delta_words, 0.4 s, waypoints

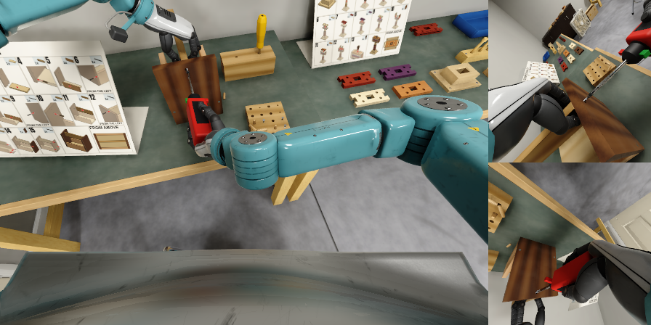R -94 371 315, -34 2 94, -53 82 -21, 34, tips 4 24 122, 26 69 125, 4 76 125. L -156 373 501, -3 100 9, -95 0 -30, 11, tips 14 -32 124, 20 -58 125, 4 -58 125. Base. Head 0 62. Camera 1364, 0 88 47, 100 0 0

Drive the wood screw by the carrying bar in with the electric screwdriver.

R left 1 up 2 away 9 tipaway 0 close 14t518544480i494471489m500478493 L right 3 near 5 tipaway 0 close 11t511455473i499526486m501519489 B500500500
